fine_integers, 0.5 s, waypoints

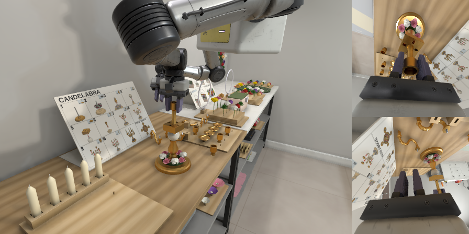R 222 -255 201, 28 49 -82, -86 50 0, 15. L 240 22 240, 0 0 -100, 77 -64 0, 30. Base. Camera 484 715 473, -32 -88 -34, -94 33 2
22216,-25491,20063,-12897,22423,4072,1465,24022,2157,24040,28405,13403,10,2983,0,0,0

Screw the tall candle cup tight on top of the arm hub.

22234,-25428,20111,-12896,22424,4072,1465,24012,2161,24062,31357,1029,43,2592,2,-1,2
